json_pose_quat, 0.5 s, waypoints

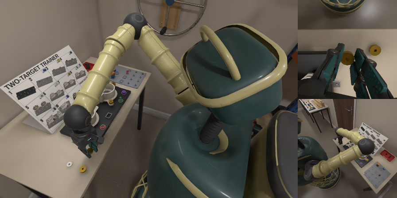R 446 142 62, 0 0 -100, 8 100 0, 24. Base. Camera 101 324 737, 31 -64 -70, -85 -51 9
{"arm": {"position": [0.446, 0.142, 0.062], "rotation": [0.000, -0.041, -0.999, -0.001], "gripper": 0.024}, "base": [0.000, 0.000, 0.000]}

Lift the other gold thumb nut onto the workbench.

{"arm": {"position": [0.443, 0.147, 0.030], "rotation": [0.001, -0.150, -0.989, 0.000], "gripper": 0.000}}
